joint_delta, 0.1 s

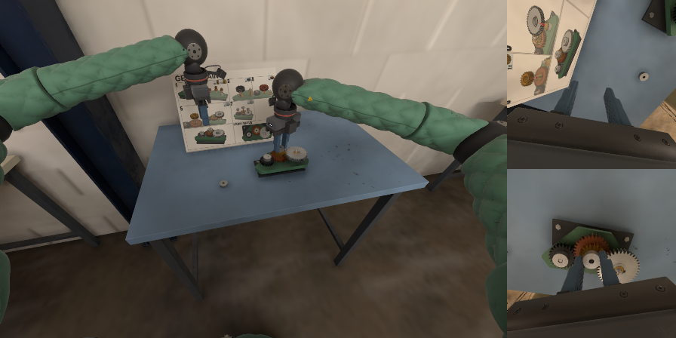R joints 84 37 -78 113 -92 99 37, 693 -70 90, 0 0 -100, 62 -79 0, 26. L joints 93 47 -81 109 95 -100 -3, 738 200 170, 0 1 -100, -91 -42 0, 44. Torso joints 579. Camera 147 5 483, 73 3 -68, 4 -100 0

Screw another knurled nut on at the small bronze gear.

R495500501501497501765474 L498500499501498502500500 T503
